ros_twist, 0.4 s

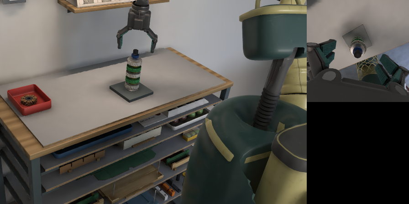R 671 63 202, 0 0 -100, -49 -87 0, 112. Camera -475 659 756, 73 -45 -52, -46 -88 12

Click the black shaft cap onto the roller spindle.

twist: {linear: {x: 0.000, y: 0.000, z: 0.020}, angular: {x: 0.00, y: 0.00, z: 0.00}}
gripper: {position: 0.112}
